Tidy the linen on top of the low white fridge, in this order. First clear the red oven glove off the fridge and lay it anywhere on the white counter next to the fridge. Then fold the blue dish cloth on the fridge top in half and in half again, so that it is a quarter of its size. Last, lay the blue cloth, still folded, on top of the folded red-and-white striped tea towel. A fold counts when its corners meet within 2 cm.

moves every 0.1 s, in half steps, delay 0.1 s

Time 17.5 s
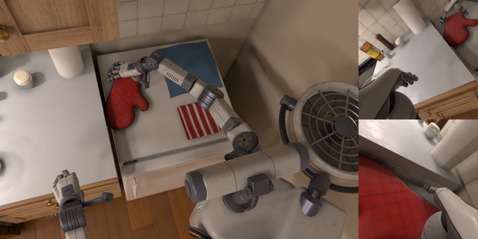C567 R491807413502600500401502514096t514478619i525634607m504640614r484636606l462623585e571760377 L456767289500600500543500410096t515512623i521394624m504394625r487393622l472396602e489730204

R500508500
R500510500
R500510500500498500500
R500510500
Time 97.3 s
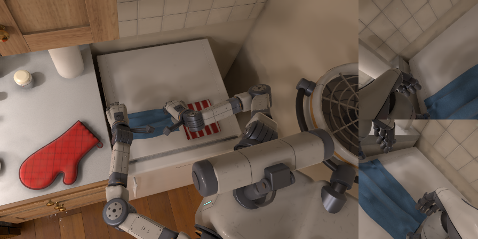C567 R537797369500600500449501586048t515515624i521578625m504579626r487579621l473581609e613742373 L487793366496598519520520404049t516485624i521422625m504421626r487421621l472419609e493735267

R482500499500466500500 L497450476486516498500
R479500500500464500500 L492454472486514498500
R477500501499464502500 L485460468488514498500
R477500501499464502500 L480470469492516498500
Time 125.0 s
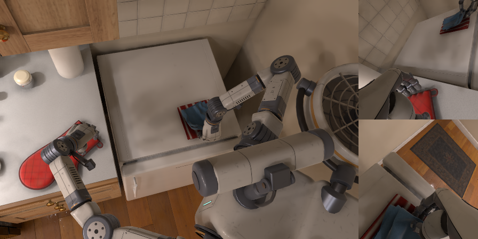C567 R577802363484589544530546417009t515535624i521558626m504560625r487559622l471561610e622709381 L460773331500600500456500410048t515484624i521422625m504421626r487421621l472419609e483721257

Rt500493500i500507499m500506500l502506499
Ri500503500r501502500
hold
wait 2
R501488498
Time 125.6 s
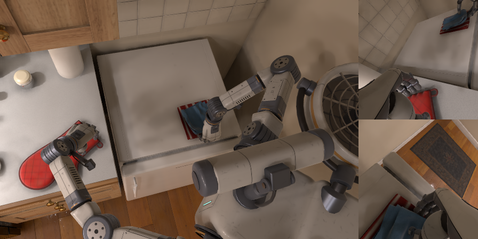C567 R577802363484589544530546417028t515525624i521568625m504568625r487569622l473571609e622709381 L460773331500600500456500410048t515484624i521422625m504421626r487421621l472419609e483721257

R501472498
R499456504
R493448515
R480454544497502497500
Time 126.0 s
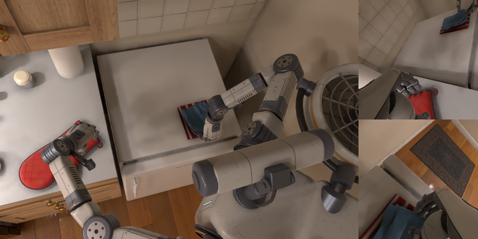C567 R577796363484589543530546417028t515525624i521568625m504568625r488569622l473571609e624705380 L460773331500600500456500410048t515484624i521422625m504421626r487421621l472419609e483721257

R469464568491504495500
R461470580489504497500
R460476584489504497500
R459484586490504497500
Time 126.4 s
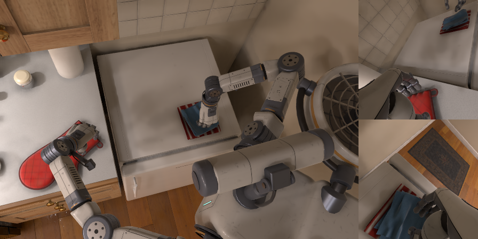C567 R570787375487591539529541413028t515525624i521568625m504568625r488569622l473571609e624703380 L460773331500600500456500410048t515484624i521422625m504421626r487421621l472419609e483721257

R459494588490506497500
R458502590489506495500
R459506588489506495500e437550516
R465508575492506498500e438538512
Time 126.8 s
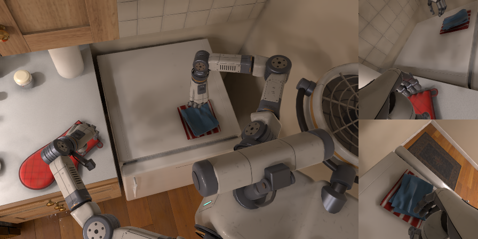C567 R561786394491595530526532409028t515525624i521568625m504568625r488569622l473571609e615714383 L460773331500600500456500410048t515484624i521422625m504421626r487421621l472419609e483721257

R473506563494504498500
R482506545497504497500
R486504531499504498500
R492502519
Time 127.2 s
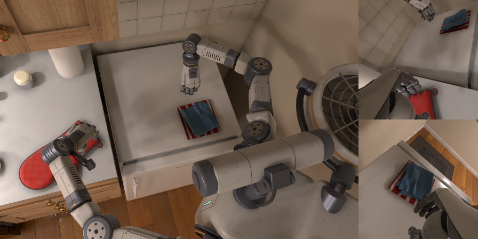C567 R555787407494597524524525406028t515525624i521568625m504568625r488569622l473571609e603721385 L460773331500600500456500410048t515484624i521422625m504421626r487421621l472419609e483721257

hold
hold
hold
hold
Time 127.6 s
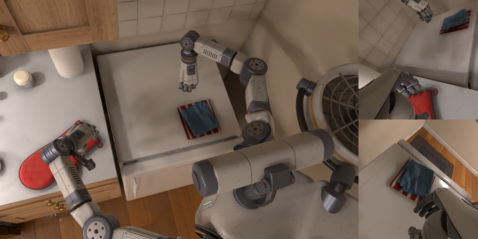C567 R554787410494597524523524406028t515525624i521568625m504568625r488569622l473571609e600722385 L460773331500600500456500410048t515484624i521422625m504421626r487421621l472419609e483721257

R505504497496496501500
R512508493492492500500
R520510489487488500500
R525514487483484501500
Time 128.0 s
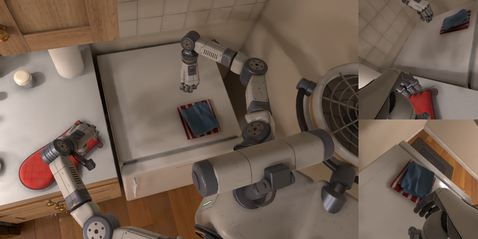C567 R556788409494598521526522406028t515525624i521568625m504568625r488569622l473571609e600722385 L460773331500600500456500410048t515484624i521422625m504421626r487421621l472419609e483721257

R531520482479482500500
R536524479475478499500
R534526479475478501500
R528530477479482500500
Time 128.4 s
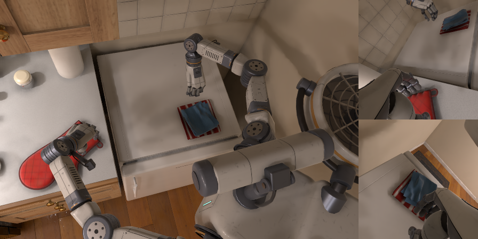C567 R562792405492600505539507408028t515525624i521568625m504568625r488569622l473571609e601724385 L460773331500600500456500410048t515484624i521422625m504421626r487421621l472419609e483721257

R519534479490490499500
R512536483496496499500
R506532487
R503522490
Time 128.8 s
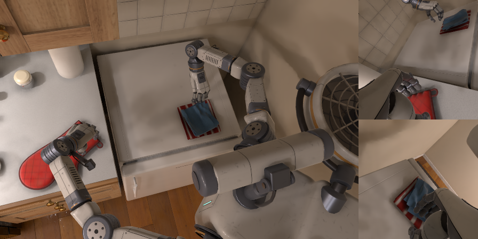C567 R567799400492599494547498412028t515525624i521568625m504568625r488569622l473571609e600727384 L460773331500600500456500410048t515484624i521422625m504421626r487421621l472419609e483721257

R502512494
hold
hold
hold
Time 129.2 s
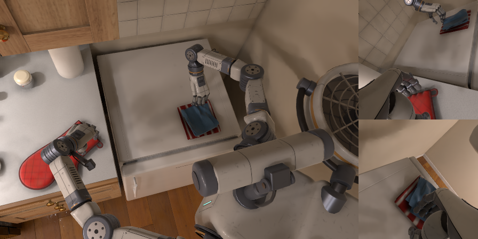C567 R567802398492599494547498412028t515525624i521568625m504568625r488569622l473571609e600728383 L460773331500600500456500410048t515484624i521422625m504421626r487421621l472419609e483721257

hold
R500502500
R500506500
R500506500
R500506500
R500506500
